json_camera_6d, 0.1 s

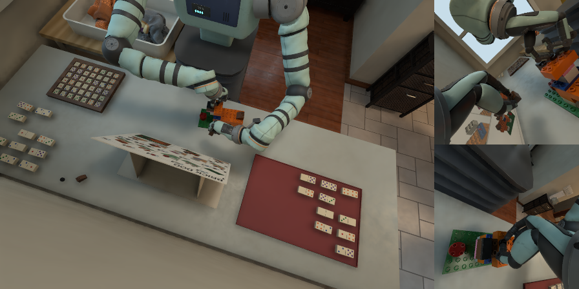R 4 -163 872, -10 55 83, 73 -53 44, 3, tips 15 26 91, 16 47 91, 6 37 56. L -15 -52 813, -42 14 89, 83 45 33, 4, tips 14 -28 104, 13 -50 105, 6 -38 53. Base. Camera 1597, 6 -39 -92
{"right": {"position": [0.004, -0.163, 0.872], "rotation": [-0.679, -0.650, 0.341, 0.727, -0.529, 0.438], "gripper": 0.003, "thumb": [0.015, 0.026, 0.091], "index": [0.016, 0.047, 0.091], "middle": [0.006, 0.037, 0.056]}, "left": {"position": [-0.015, -0.052, 0.813], "rotation": [0.353, -0.884, 0.305, 0.834, 0.445, 0.327], "gripper": 0.004, "thumb": [0.014, -0.028, 0.104], "index": [0.013, -0.050, 0.105], "middle": [0.006, -0.038, 0.053]}, "base": [0.000, 0.000, 0.000]}

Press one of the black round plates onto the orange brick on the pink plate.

{"right": {"position": [0.004, -0.162, 0.873], "rotation": [-0.679, -0.651, 0.341, 0.727, -0.529, 0.438], "gripper": 0.006, "thumb": [0.015, 0.025, 0.091], "index": [0.015, 0.053, 0.092], "middle": [0.006, 0.037, 0.061]}, "left": {"position": [-0.015, -0.052, 0.813], "rotation": [0.353, -0.884, 0.305, 0.834, 0.445, 0.325], "gripper": 0.000, "thumb": [0.016, -0.043, 0.098], "index": [0.016, -0.035, 0.099], "middle": [0.006, -0.038, 0.053]}, "base": [0.000, 0.000, 0.000]}
